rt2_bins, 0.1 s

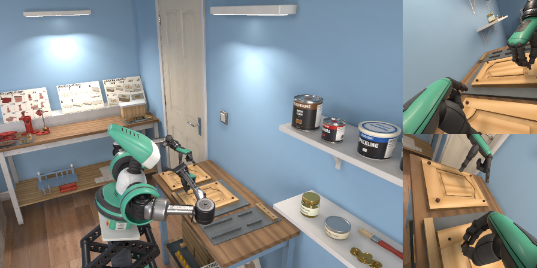R 406 73 80, 0 0 -100, 65 76 0, 6, tips 15 36 124, 23 57 125, 6 57 126, -10 43 56, -22 42 51. L 495 305 109, 6 -41 -91, -68 65 -34, 72, tips 15 12 123, 15 -105 124, 6 -44 74, -10 -40 66, -21 -40 59. Base. Camera -81 -1460 1089, 33 86 -38, 93 -37 -2

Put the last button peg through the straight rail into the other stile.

0 124 132 127 128 128 129 255 128 128 128 128 128 128 128 128 128 128 128 128 128 128 128 128 128 128 128 128 128 66 128 128 128 128 128 128 128 128 128 128 128 128 128 128 128 128 128 128
